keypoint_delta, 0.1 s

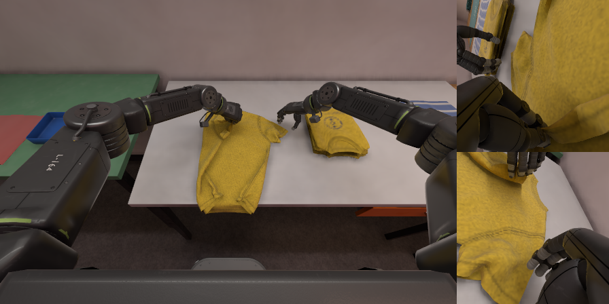R 231 511 497, 0 100 0, -77 0 63, 44, tips 13 11 105, 18 68 105, 4 68 105, -10 69 102, -24 71 91. L 17 516 520, 0 88 47, -99 -6 12, 0, tips 15 -34 106, 19 -44 106, 3 -39 104, -11 -39 102, -23 -40 92. Base. Head 0 54. Camera 1383, 0 82 58, 100 0 0

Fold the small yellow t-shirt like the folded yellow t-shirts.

R500500500t501499500i500500500m500500500r500500500l500501501 L505509499500498502500498502t506453466i495531482m502511493r500500500l500500500 B500500500
